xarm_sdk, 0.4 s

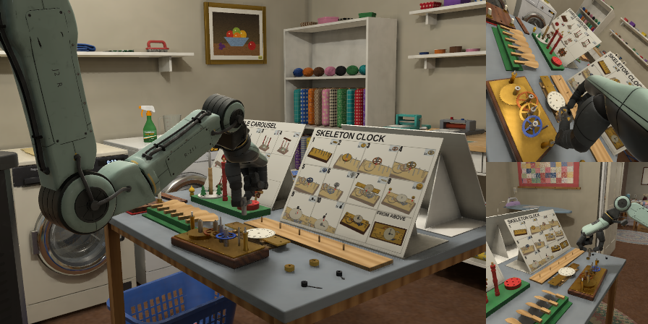R 544 -79 125, 7 -4 -100, 99 15 6, 16, tips 23 31 129, 23 79 131, 8 53 80, -13 50 72. Base. Camera -456 -642 415, 86 49 -16, 49 -87 -3
arm.set_servo_cartesian([544.4, -78.7, 125.5, 176.4, 3.0, 98.7])
arm.set_gripper_position(121)
arm.move_thumb(22.8, 30.8, 129.0)
arm.move_index(23.2, 79.4, 131.0)
arm.move_middle(8.1, 53.3, 80.0)
arm.move_ring(-13.4, 49.7, 71.7)
base.move(0.0, 0.0, 0.0)

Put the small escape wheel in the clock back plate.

arm.set_servo_cartesian([529.1, -71.0, 108.1, 177.3, 2.7, 100.1])
arm.set_gripper_position(8)
arm.move_thumb(22.3, 32.2, 127.8)
arm.move_index(24.0, 74.5, 128.5)
arm.move_middle(8.1, 53.3, 79.9)
arm.move_ring(-13.4, 49.7, 71.6)
base.move(0.1, 0.0, 0.0)
